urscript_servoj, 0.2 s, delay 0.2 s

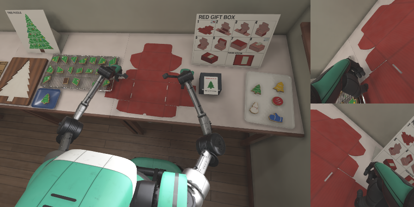R joints 59 28 -43 73 34 -73 30, 660 -203 847, -8 0 -100, 100 -4 -8, 29, tips 16 16 107, 16 78 108, 6 44 74, -10 40 67, -21 39 60. L joints 61 25 -45 67 28 -72 21, 675 217 836, -7 17 -98, -100 4 8, 24, tips 15 -27 124, 21 -66 125, 4 -67 125, -12 -67 122, -28 -69 109. Torso joints 237. Base. Camera 149 -210 1764, 36 16 -92, 13 -98 -12
servoj([1.0313, 0.4896, -0.7525, 1.2776, 0.5944, -1.2744, 0.5197]) # right
rq_move(178) # right
set_thumb([0.016, 0.016, 0.107]) # right
set_index([0.016, 0.078, 0.108]) # right
set_middle([0.006, 0.044, 0.074]) # right
set_ring([-0.010, 0.040, 0.067]) # right
set_little([-0.021, 0.039, 0.060]) # right
servoj([1.0656, 0.4334, -0.7823, 1.1718, 0.4961, -1.2526, 0.3723]) # left
rq_move(190) # left
set_thumb([0.015, -0.027, 0.124]) # left
set_index([0.021, -0.066, 0.125]) # left
set_middle([0.004, -0.067, 0.125]) # left
set_ring([-0.012, -0.067, 0.122]) # left
set_little([-0.028, -0.069, 0.109]) # left
set_torso([0.237])
set_base([0.000, 0.000, 0.0000])

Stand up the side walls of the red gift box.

servoj([1.0324, 0.4895, -0.7517, 1.2669, 0.5923, -1.2640, 0.5150]) # right
set_thumb([0.016, 0.017, 0.107]) # right
set_index([0.015, 0.078, 0.108]) # right
set_middle([0.006, 0.044, 0.075]) # right
set_ring([-0.010, 0.041, 0.066]) # right
set_little([-0.021, 0.039, 0.059]) # right
servoj([1.0675, 0.4304, -0.7859, 1.1630, 0.4815, -1.2558, 0.3868]) # left
set_index([0.021, -0.065, 0.125]) # left
set_ring([-0.012, -0.066, 0.122]) # left
set_base([0.000, 0.000, -0.0003])
